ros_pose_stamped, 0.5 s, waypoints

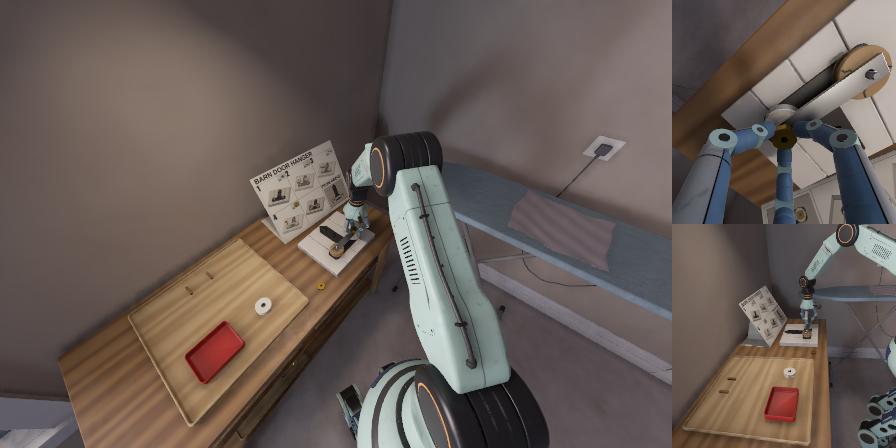R 553 -139 80, -1 0 -100, 68 73 0, 23, tips 0 -19 146, 17 10 146, -17 10 146. Base. Camera 43 178 790, 60 -27 -75, -42 -91 0
pose: {position: {x: 0.5527, y: -0.1387, z: 0.0800}, orientation: {x: -0.364, y: -0.931, z: 0.001, w: 0.004}}
gripper: {position: 0.0233}
thumb: {thumb_x: 0.0000, thumb_y: -0.0193, thumb_z: 0.1464}
index: {index_x: 0.0173, index_y: 0.0102, index_z: 0.1461}
middle: {middle_x: -0.0167, middle_y: 0.0103, middle_z: 0.1464}
base: {forward: 0.0000, left: 0.0000, turn_left: 0.000}

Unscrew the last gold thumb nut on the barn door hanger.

pose: {position: {x: 0.5519, y: -0.1380, z: 0.0806}, orientation: {x: 0.027, y: -1.000, z: 0.002, w: 0.004}}
gripper: {position: 0.0088}
thumb: {thumb_x: 0.0000, thumb_y: -0.0084, thumb_z: 0.1414}
index: {index_x: 0.0050, index_y: 0.0016, index_z: 0.1400}
middle: {middle_x: -0.0023, middle_y: 0.0021, middle_z: 0.1395}
